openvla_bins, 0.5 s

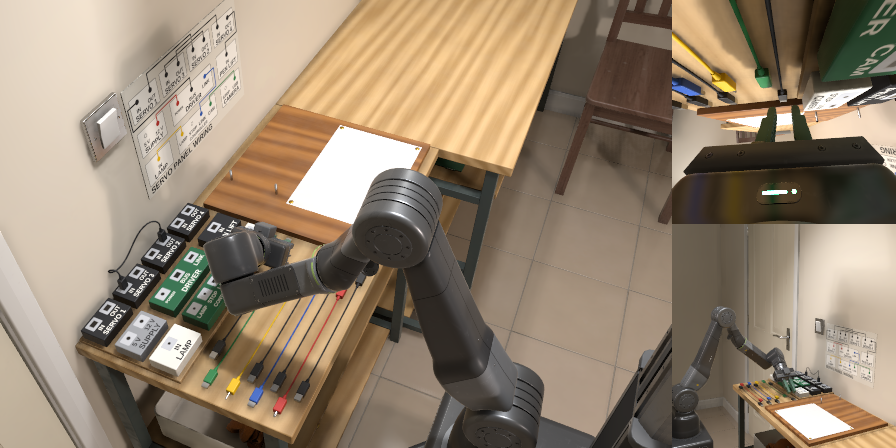R -114 37 1344, 28 -7 96, -92 -31 24, 21. Base. Camera 1045, 1 -69 -72

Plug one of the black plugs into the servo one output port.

132 132 147 126 133 125 48 128 128 128
